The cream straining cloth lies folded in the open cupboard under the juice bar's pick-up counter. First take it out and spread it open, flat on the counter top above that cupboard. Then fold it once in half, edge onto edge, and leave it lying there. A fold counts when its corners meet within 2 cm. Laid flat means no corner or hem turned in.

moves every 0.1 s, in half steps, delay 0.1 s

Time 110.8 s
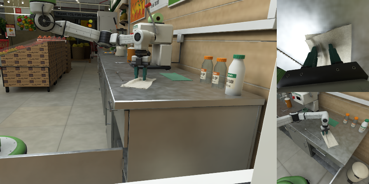C514 R508552532501600500595499469037e451497592

hold
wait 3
R502500498500502500508
R504502498500502500514
R506502498
R508502497500500498521
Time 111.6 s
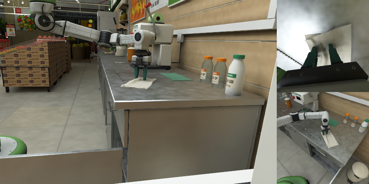C514 R509552532501600500595499468037e451497591

R508502497
R508502497500500500520
R508502497
R506502498
R504502498
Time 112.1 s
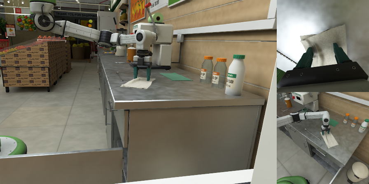C514 R511552531500600500595500468064e452497589

hold
hold
hold
R502502500502500500500
R502502500502500502505
R502502498
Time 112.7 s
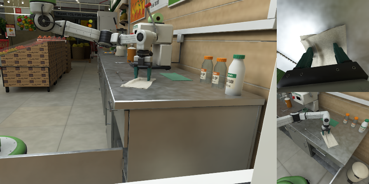C514 R511552531500600501595500468064e452496588

R504502498500500500510
R506502498
R508502497500500498515
R506502498
R506502498
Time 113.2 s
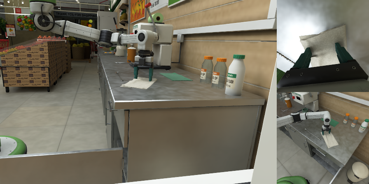C514 R512552531500600501595500469079e452496587

hold
hold
hold
R500456504498498500500
R499412510494496500505
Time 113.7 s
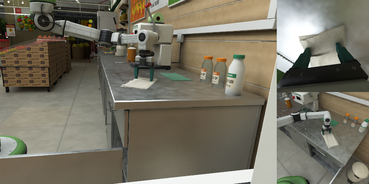C514 R513551531500600501595501469079e453495587

R498388522488492501500
R497394534482486503508e493464545
R495394542478482504500e488462555
R495394544476482504504
R495396542476484506500
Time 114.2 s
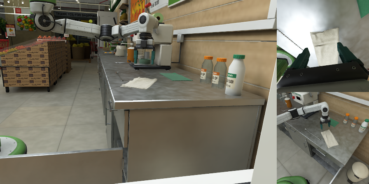C514 R512524538499599486598498479091e451485598

R497396542476484506503
R495398542476482506500
R495404542478484504500e485454541
R498438526486490503500e488462529
Re493480513
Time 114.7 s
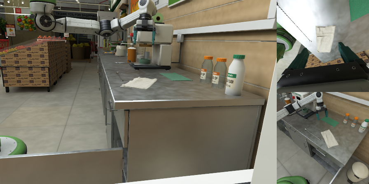C514 R511498549499594467600499494094e447476608

R500498498
hold
hold
hold
hold
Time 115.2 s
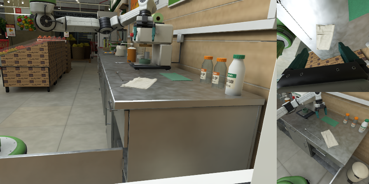C514 R511497550498594466600500494094e447475608

hold
hold
R500500500
hold
hold
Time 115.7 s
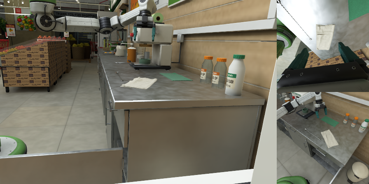C514 R511497550498594466600500494094e447475608

done
